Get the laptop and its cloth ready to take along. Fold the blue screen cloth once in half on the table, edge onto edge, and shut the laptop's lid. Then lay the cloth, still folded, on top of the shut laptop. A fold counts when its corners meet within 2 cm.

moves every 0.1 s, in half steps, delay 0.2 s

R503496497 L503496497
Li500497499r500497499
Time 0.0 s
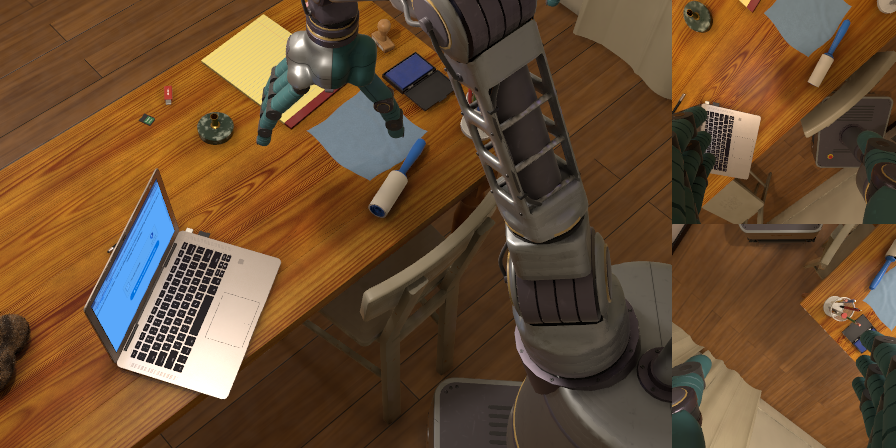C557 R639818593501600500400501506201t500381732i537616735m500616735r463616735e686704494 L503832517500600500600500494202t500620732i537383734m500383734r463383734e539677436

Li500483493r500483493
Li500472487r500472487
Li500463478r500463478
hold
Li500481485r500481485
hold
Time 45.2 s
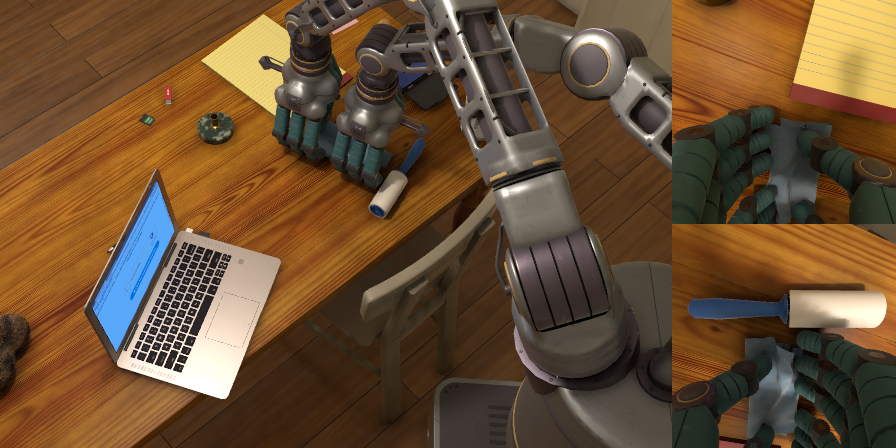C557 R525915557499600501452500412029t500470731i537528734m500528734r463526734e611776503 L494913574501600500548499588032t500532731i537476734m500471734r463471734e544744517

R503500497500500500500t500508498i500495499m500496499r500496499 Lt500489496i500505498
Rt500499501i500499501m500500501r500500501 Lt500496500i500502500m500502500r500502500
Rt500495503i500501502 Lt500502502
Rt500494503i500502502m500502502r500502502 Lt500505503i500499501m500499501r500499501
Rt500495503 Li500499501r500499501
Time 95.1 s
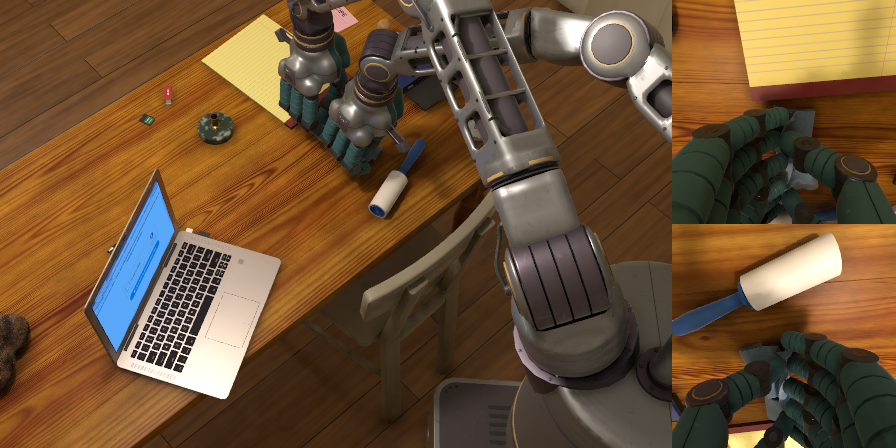C557 R519910559491599511421500439000t500488729i537509732m500515734r463510732e618773508 L498908582507600494573499568000t500508729i537494732m500485736r463494732e543747518

Lt500495498
hold
hold
R502490496 L501490499
R503486494 L501484499
R504480496 L501476499
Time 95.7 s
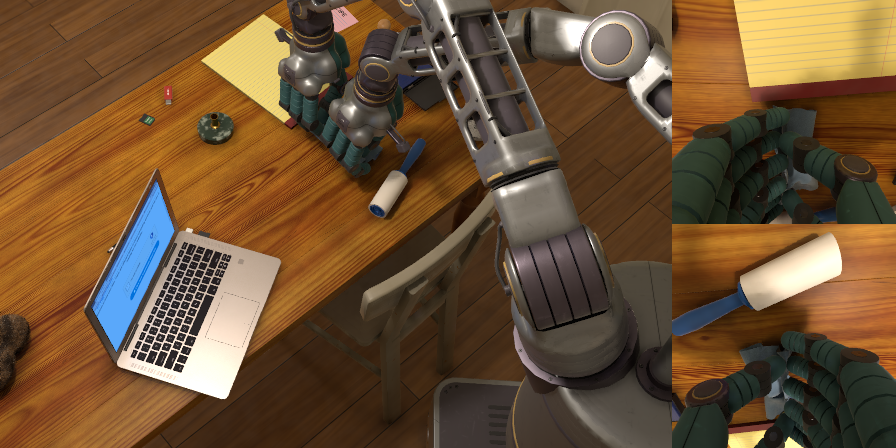C557 R519910559491599511421500439000t500488729i537509732m500515734r463510732e618773508 L498908582507600494573499568000t500507729i537495732m500485736r463495732e543747518

R504480496 L503474497t500499500i500498501m500508497r500498500
R504476496 L503472497t500505502i500495502m500505498r500495501
R504478496 L503474497m500504499r500496502
R503484497 L501482499
hold
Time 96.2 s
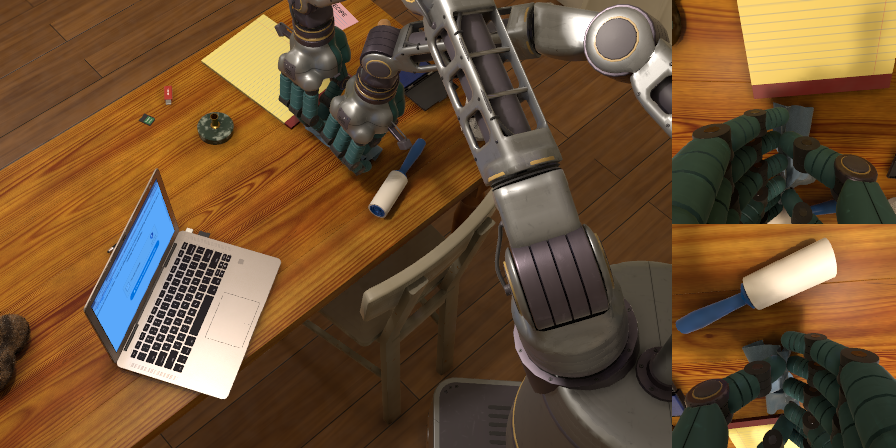C557 R519907558491599511421500439000t500488729i537509732m500515734r463510732e619770508 L498904582506600495573499568000t500509729i537494733m500485736r463493733e543744517

hold
hold
hold
Lm500503498
hold
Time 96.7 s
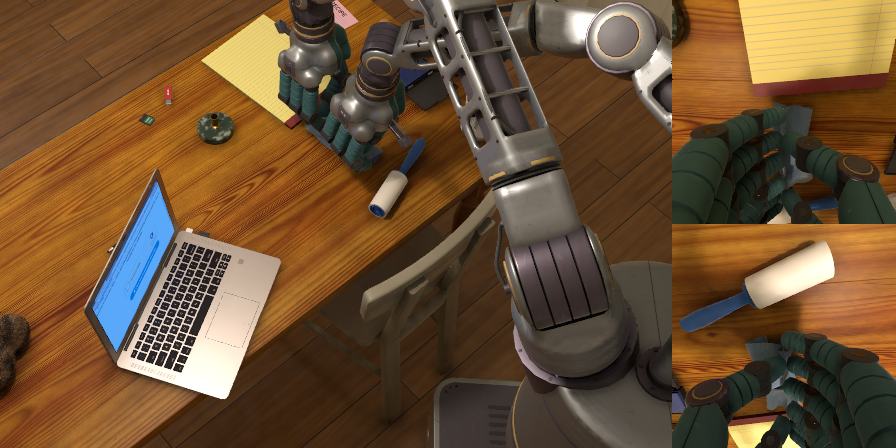C557 R519905558491599511421500439000t500488729i537509732m500515734r463510732e620769508 L498902582507600494573499568000t500512730i537491734m500487736r463490734e544743517

R503496497
Lt500499500m500503499
hold
Lm500504499
hold
hold
hold
Lt500499500
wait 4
R500484500503498503500 L493484507496500498500t500501500i500499500m500502498r500499499
R497472503506498506500 L484476515493500496500t500508501i500491501m500495499r500491500
R497466506508498506500 L480470519490500493500t500515501i500482501m500492499r500482501
R497468503508498506500 L480474517492500491500t500519501i500482501m500483500r500482501
R496468501507498507500 L481474518492500491500t500517500i500485500m500484500r500485500
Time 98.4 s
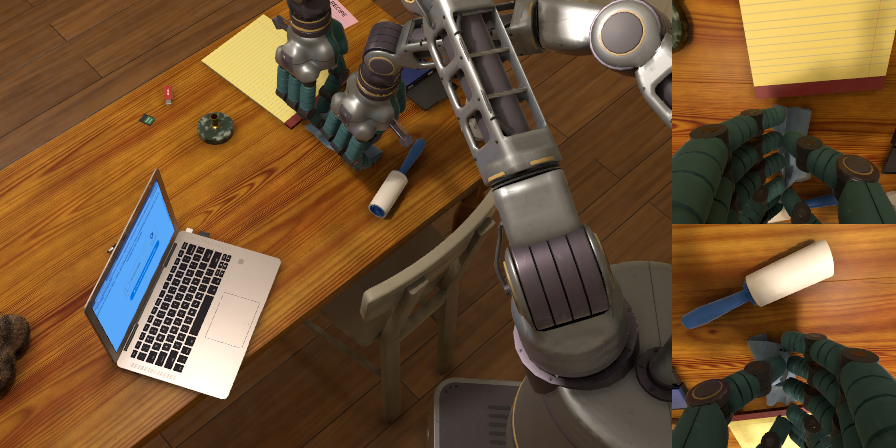C557 R519903559489599512421499438000t500488729i537509732m500515734r463510732e621766508 L496900584508599492573500568000t500514731i537489734m500487735r463489734e543745518

R497466503506498506500 L483478517493500493500t500511500m500488500
R498468504507498504500 L491484511
R497472503506498503500 Li500498500
R499480499503498503500
hold
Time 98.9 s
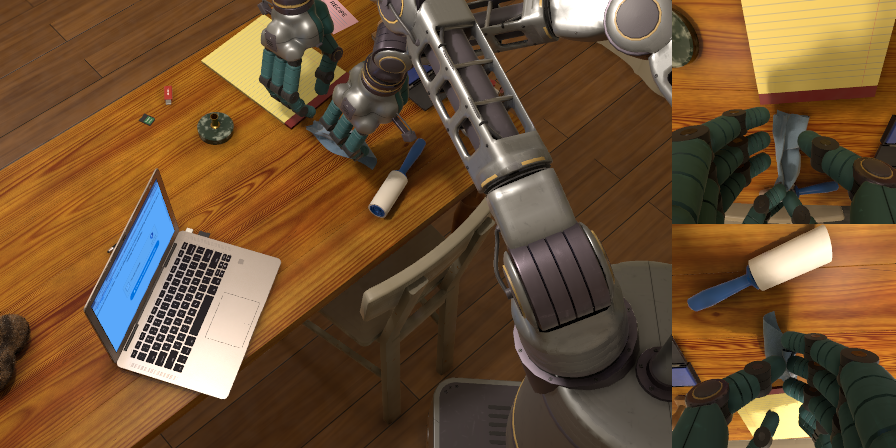C557 R517895561484597519423499437000t500488729i537509732m500515734r463510732e624757508 L492894588514598484573501568038t500535732i537468734m500468734r463468734e537757519

hold
R501496499 L503496497500500500500
hold
hold
L502494496
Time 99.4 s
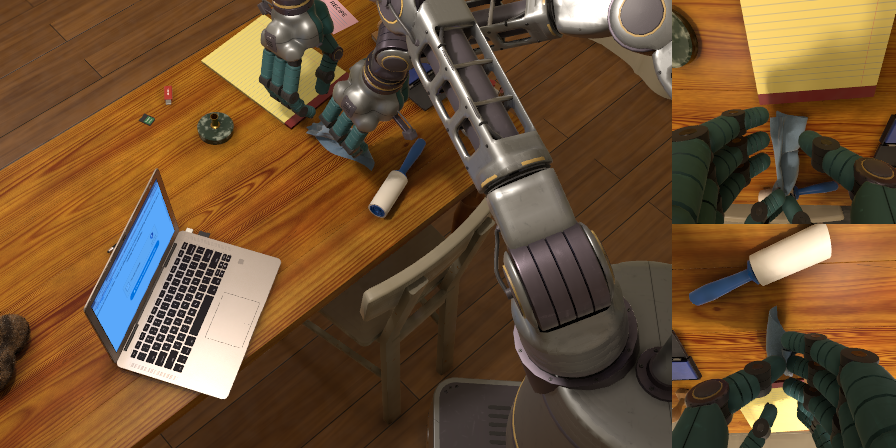C557 R517893561482596520423499436000t500488729i537509732m500515734r463510732e625755508 L492895588514598485573500568040t500535732i537467735m500467734r463467734e537757519

R501496499501500501500
hold
hold
hold
hold
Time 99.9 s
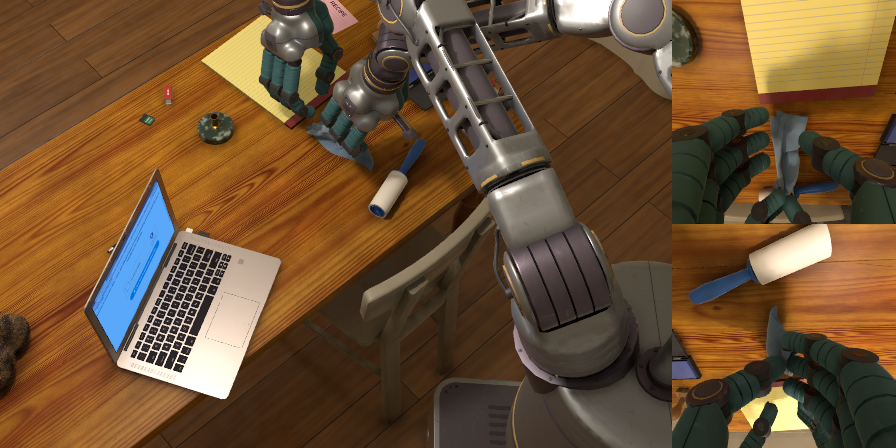C557 R516893561482596521423499436000t500488729i537509732m500515734r463510732e625755508 L492894588514598485573500568040t500535732i537467735m500467734r463467734e537757519

L509510489504500504500t500502500i500498500m500498500r500498500
L517524478508500509500
L523532472511500512500r500498500
R503494497 L523530472512500513500
L522526474511500512500
L519522476508500509500
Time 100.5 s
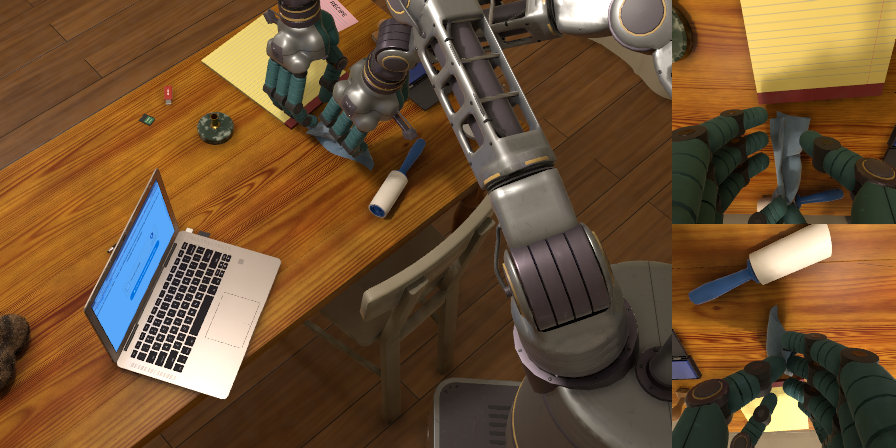C557 R516893561482596521423499436000t500488729i537509732m500515734r463510732e625755508 L494900585510599490573500568043t500537732i537466735m500466734r463466734e540750518

L512510486
L504502493500500503500
hold
hold
hold
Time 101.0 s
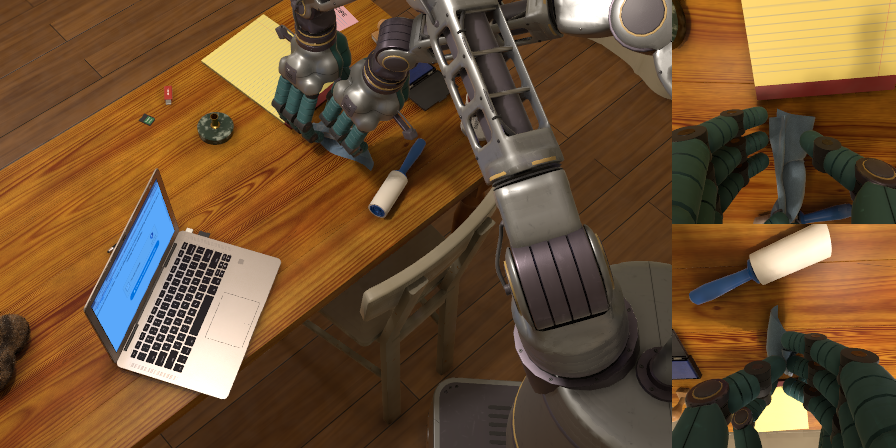C557 R517893561482596521423499436000t500488729i537509732m500515734r463510732e625755508 L497905581503600496574500568043t500537732i537466735m500465734r463465734e544743517

hold
hold
L500496500
hold
L501496499
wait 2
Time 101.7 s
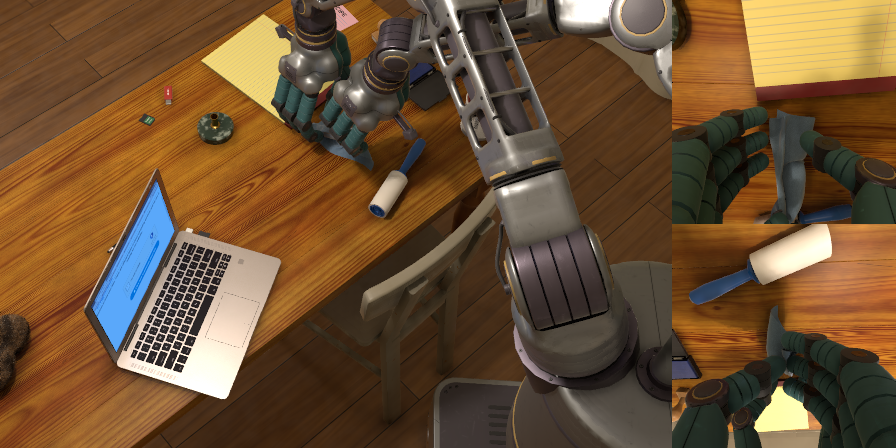C557 R517893561482596521423499436000t500488729i537509732m500515734r463510732e625755508 L497905581503600496574501568043t500537732i537466735m500465734r463465734e545743518

L506508494t500499500i500501500m500501500r500501500
L507520490
L510528487
L509526489
L506514492
hold
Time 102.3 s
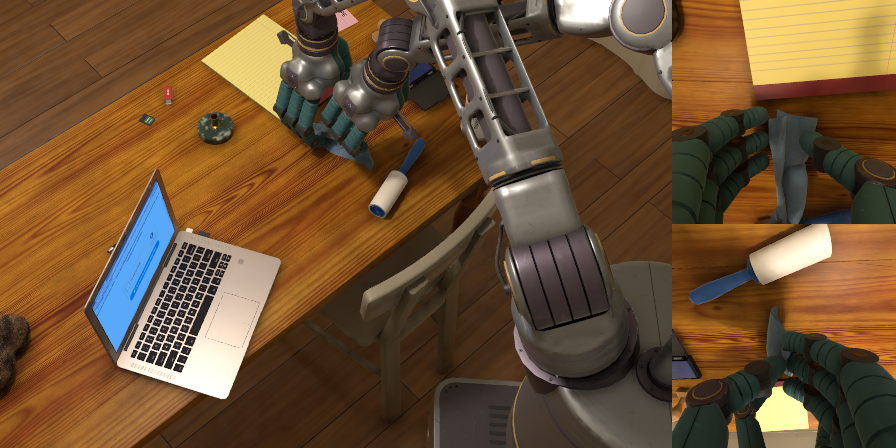C557 R517893561482596521423499436000t500488729i537509732m500515734r463510732e625755508 L498910580503600495574501568042t500536732i537466735m500466734r463466734e545745518

hold
Lt500498500i500502500m500502500r500502500
L503496500t500496499
Lt500492498i500504499m500504499r500504499
Lt500489497i500505499m500505499r500505499
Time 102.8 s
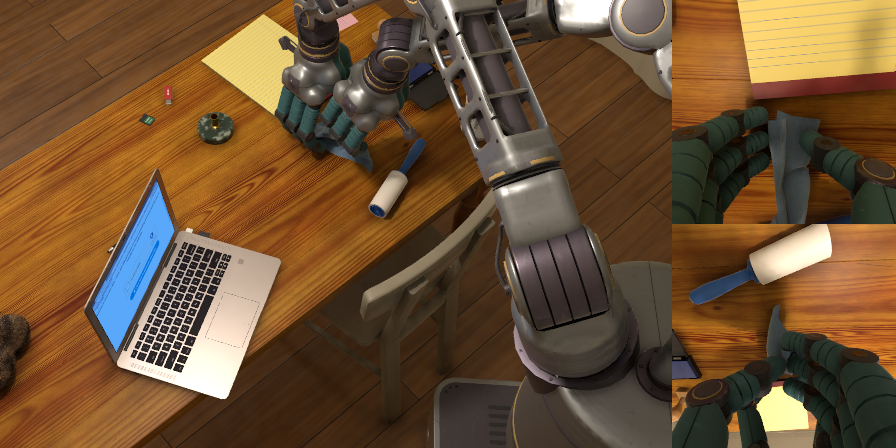C557 R517893561482596521423499436000t500488729i537509732m500515734r463510732e625755508 L499912579503600496574501568041t500536732i537467735m500467734r463466734e545746519

Lt500493498
L503496497t500493498i500505499m500504499r500504499
Lm500504499r500503499
Lt500494499i500504499m500504499r500504499
Li500503500m500504500
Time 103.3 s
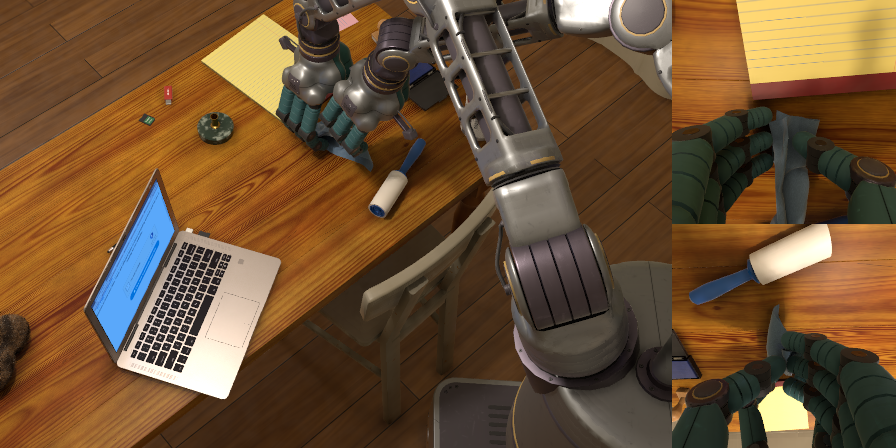C557 R517893561482596521423499436000t500488729i537509732m500515734r463510732e625755508 L499912579503600496574501568025t500526729i537473734m500472733r463472733e545746519

L503496500t500496499i500503500r500503500
Lt500496499i500503500m500503500r500503500
Li500503500m500503500r500504500
L504494499t500497500i500503500
Lt500497500i500503500m500503500r500503500
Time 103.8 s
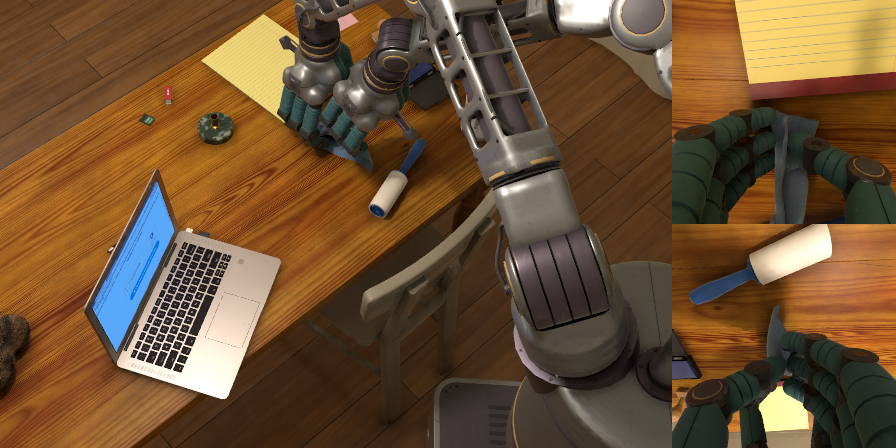C557 R517893561482596521423499436000t500488729i537509732m500515734r463510732e625755508 L499912580503600496573501568014t500519728i537477733m500477733r463477733e545746519

Lt500497500
L501496499t500497500i500503500m500503500r500503500
Lt500497500m500503500
Li500503500r500503500
Lt500497500i500503500m500503500r500503500
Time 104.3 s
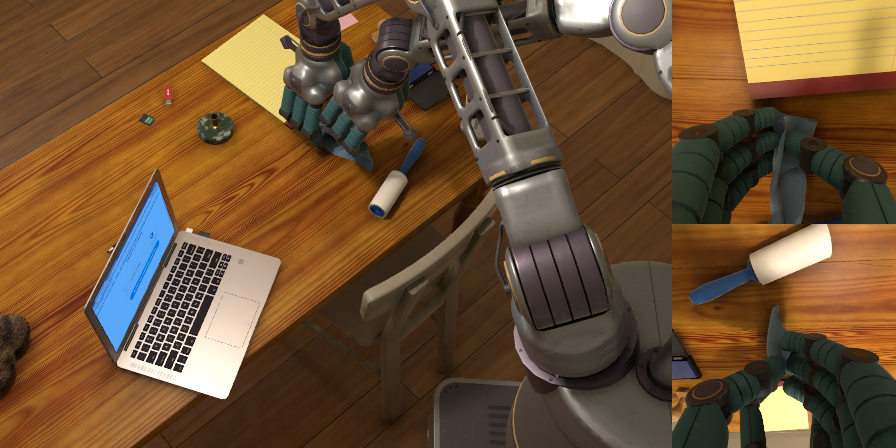C557 R517893561482596521423499436000t500488729i537509732m500515734r463510732e625755508 L499912580503600496574501568006t500515728i537481733m500481733r463481733e545746519

L503494500r500503500
Lt500497500i500503500m500503500r500503500
L503496500t500497499i500503499m500503499
Lt500497499m500504499r500502500
Lt500496499i500502500r500502500
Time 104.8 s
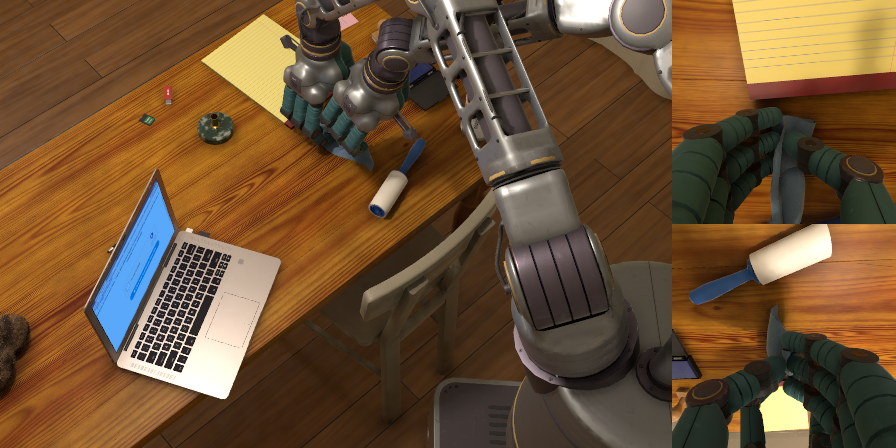C557 R517893561482596521423499436000t500488729i537509732m500515734r463510732e625755508 L500912580503600496573501568000t500512728i537485733m500484733r463485733e545746519

hold
L503494497m500505499
Lt500496499i500502500r500502500
hold
Lt500495498m500506498
L500488500i500501499m500507498
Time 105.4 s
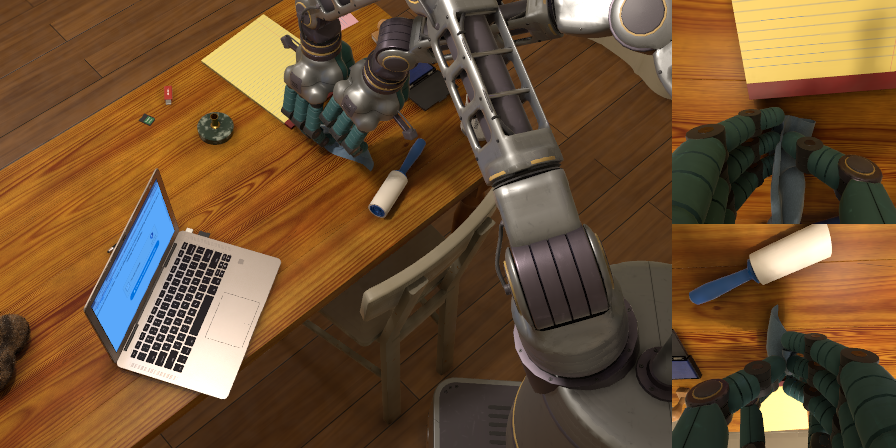C557 R517893561482596521423499436000t500488729i537509732m500515734r463510732e625755508 L500912580503600496574501568000t500511729i537489733m500484734r463488733e545746519

L499480501
L497474503499500499500i500501500r500501500
L497476503
L497476503
L499478501t500494498
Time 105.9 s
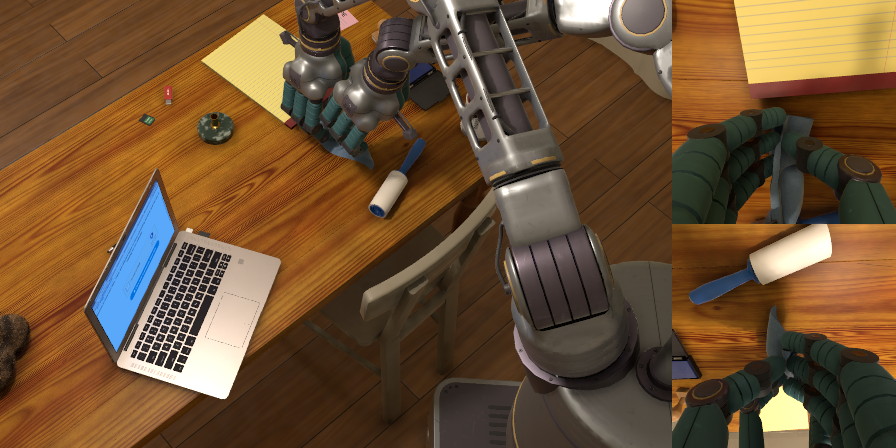C557 R517893561482596521423499436000t500488729i537509732m500515734r463510732e625755508 L499909581504600495574501568000t500511729i537490732m500484734r463490733e545745519

L499484501
L501492499499500499500
Li500501500r500501500
L503496497500500500500m500508498
hold
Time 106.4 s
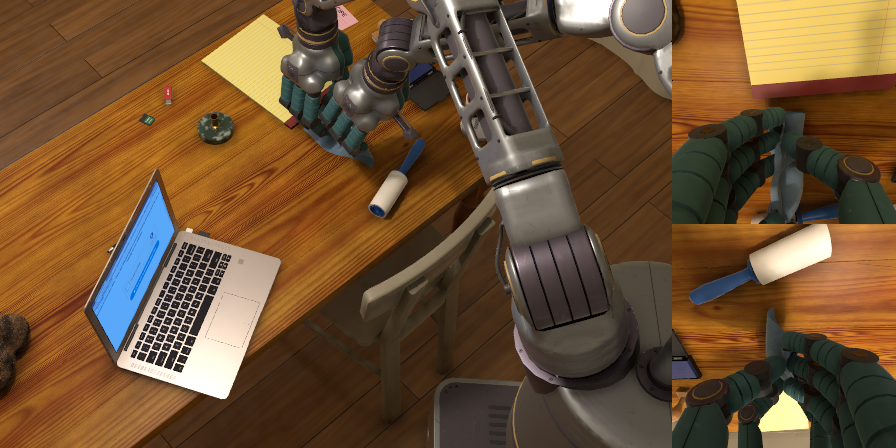C557 R517893561482596521423499436000t500488729i537509732m500515734r463510732e625755508 L499906582504600494574501568000t500511729i537491732m500484735r463490733e545744518

L501494499t500494498
Li500501500r500501500
Lm500508497
Lt500493497m500509497
Li500501500r500501500
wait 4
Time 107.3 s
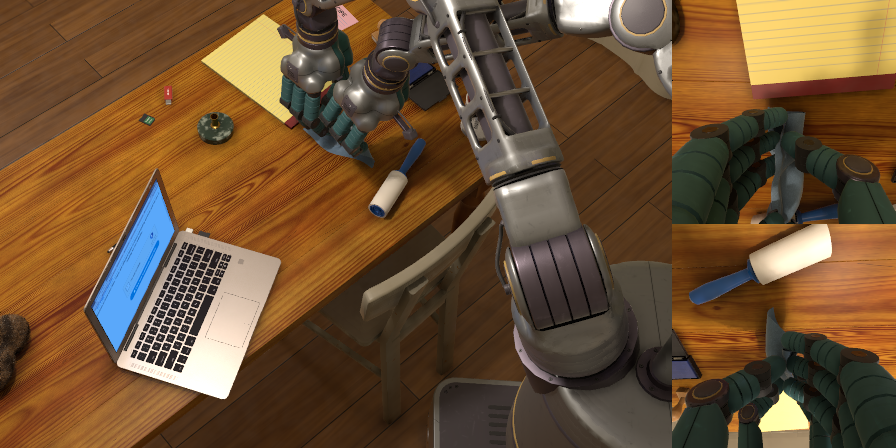C557 R517893561482596521423499436000t500488729i537509732m500515734r463510732e625755508 L499906582504600495574501568000t500511729i537493732m500484735r463492732e545744518

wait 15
L499480499
L494464500499500499500
L492454500
L492458500497500497500
R502492496 L492458500
R499486493499498499500 L490458498497500497500
R496474487497498497500 L492456494
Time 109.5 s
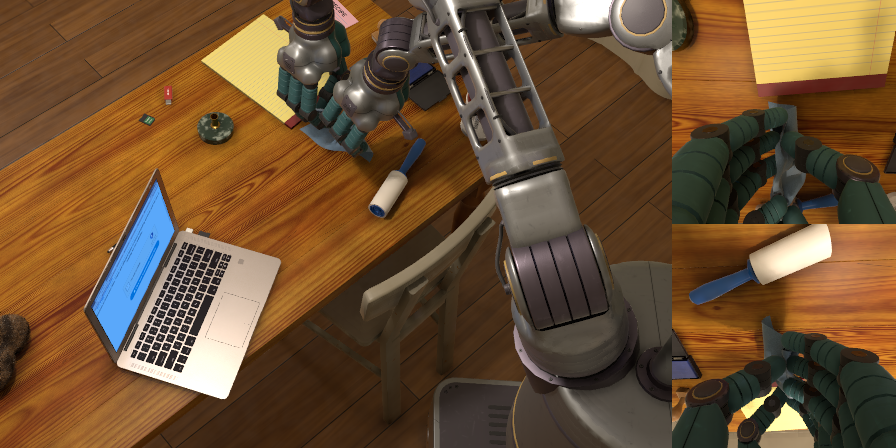C557 R517893561482596521423499436000t500488729i537509732m500515734r463510732e625755508 L497899582505600494574500568000t500511729i537493732m500484735r463492732e544741516

R493464484497496497500 L490454490
R491456479496496496500 L490450487499498499500
R491452479494494494500 L489448483
R489452477494494494500e487508495 L486450480497498500500
R489452477494494494500e487510495 L485450481497498500500
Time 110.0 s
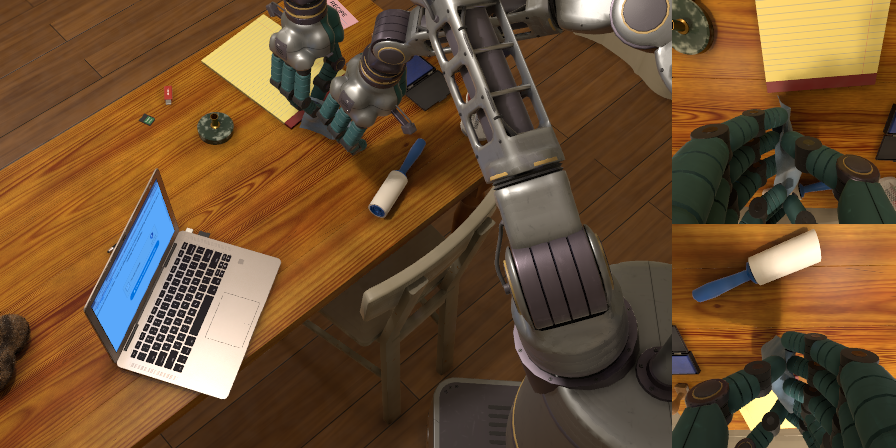C557 R515887558483597518425499434000t500488729i537509732m500515734r463510732e625752507 L494888581507599493573500568000t500511729i537493732m500483735r463492732e543736513

R489454477494496494500 L486450480
R489456480496496496500 L483448480499498499500
R492462480496496496500 L486452480499498499500
R496468484497496497500 L489458483499498499500
R497480489 L495474489
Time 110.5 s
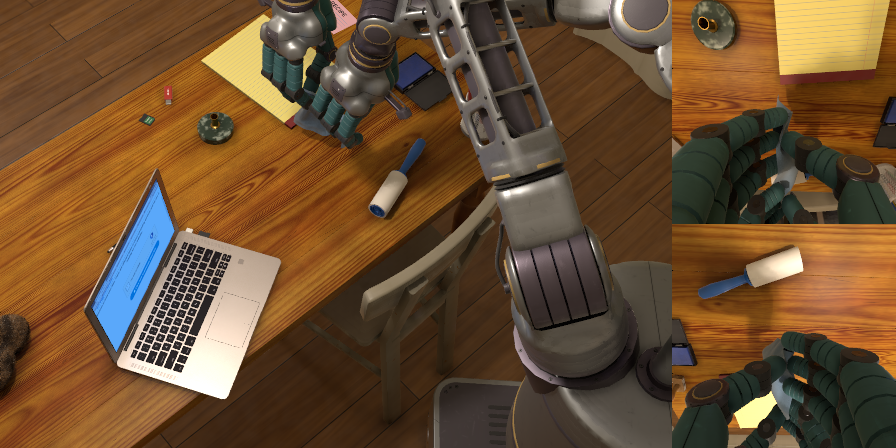C557 R512876553487598513428500431000t500488729i537509732m500515734r463510732e623751505 L490876576507599492572500569000t500511729i537493732m500483735r463492733e542727509

R500492494499500499500
L501496499
hold
L501494499
hold
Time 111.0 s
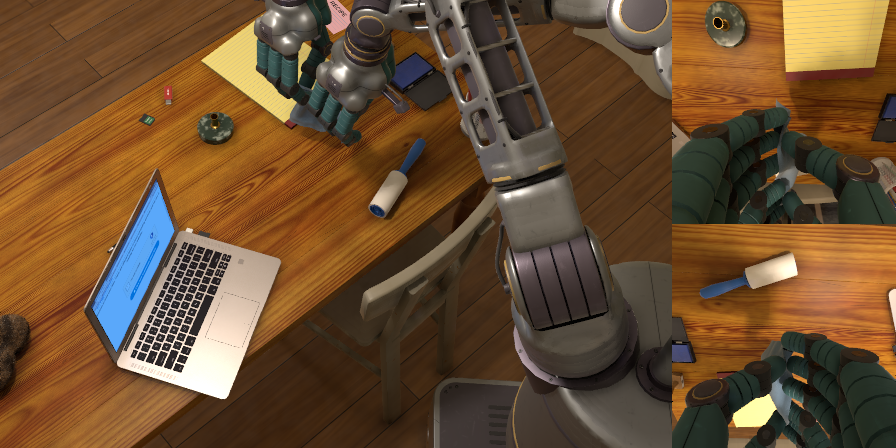C557 R511872551489599511429500430000t500488729i537509732m500516734r463509732e621750504 L488871574508599492571500570000t500511729i537493732m500483735r463492733e541724506

hold
hold
hold
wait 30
R497516491 L496516490
R490536484 L492536483
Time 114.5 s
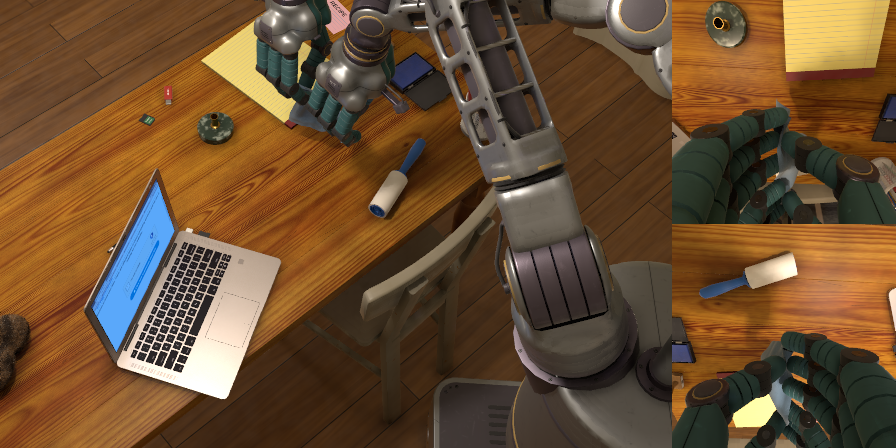C557 R511872551489599511429500430000t500488729i537509732m500516734r463509732e621750504 L488871574508599491571500570000t500510729i537493732m500483735r463492733e542725506

R484548477 L485548476
R481544477 L482542476500498500500m500510497
R481538471 L478534471
R478534468 L475532468
R472532465 L474532467t500493497r500501499
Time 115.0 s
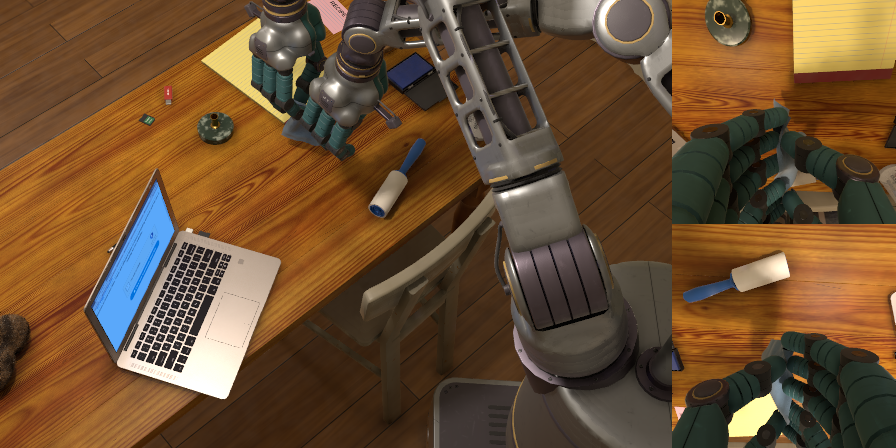C557 R508881548489599510429500430000t500488729i537509732m500516734r463509732e617755503 L485880570508599491571501570000t500510729i537493732m500483735r463492733e539729508

R471532467 L474532467
R472532468 L472532468
R474532467 L472530468
R475530468 L474528470
R478526471 L478524471
